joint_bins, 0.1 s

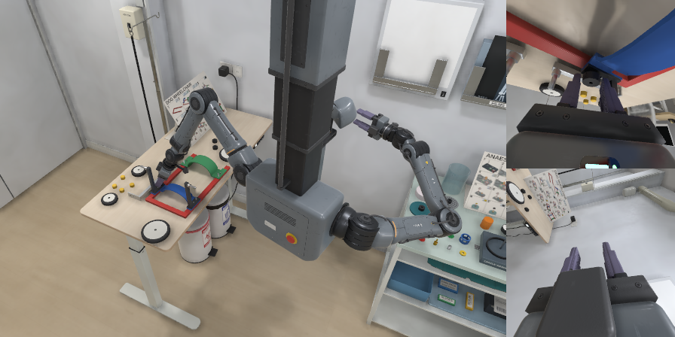R joints 75 40 -52 106 -28 22 -1, 512 28 1335, 9 99 6, 2 -6 100, 44. L joints -11 133 -91 112 -6 -4 -146, -53 762 937, -28 42 -86, -84 -55 0, 37. Torso joints 387. Base. Camera -818 -484 2228, 58 48 -66, 63 -77 -1

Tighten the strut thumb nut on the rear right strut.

128 128 128 128 128 128 128 120 128 128 128 128 128 128 128 101 128 128 128 128
